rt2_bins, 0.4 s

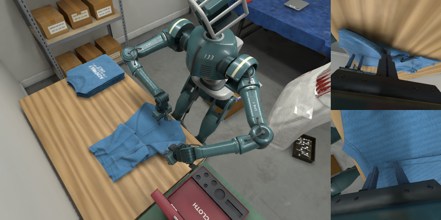R 360 -11 822, 0 0 -100, 100 -1 0, 40. L 497 199 900, 1 -57 -82, 100 0 0, 2. Base. Camera 812 539 1871, -40 -46 -80, -76 65 0

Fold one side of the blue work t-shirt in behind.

0 128 128 126 128 128 128 162 128 128 128 128 128 128 255 128 128 128
